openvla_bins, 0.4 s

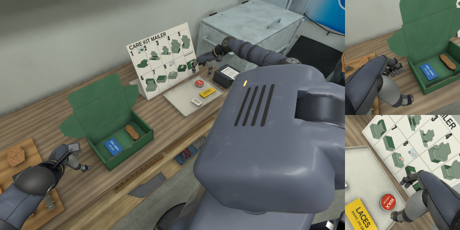R 165 -244 1058, -4 63 77, -91 -34 23, 70, tips 15 4 125, 24 89 126, 7 90 125, -10 40 66, -21 39 59. L -309 152 631, 28 38 88, 66 60 -46, 62, tips 15 -8 124, 21 -85 126, 4 -85 125, -13 -86 121, -28 -88 109. Base. Camera 1578, 4 -63 -78

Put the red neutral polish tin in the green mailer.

128 132 133 128 129 129 189 128 128 128 128 128 128 128 128 128 128 128 128 128 128 128 128 128 128 128 128 128 166 128 128 128 128 128 128 128 128 128 128 128 128 128 128 128 128 128 128
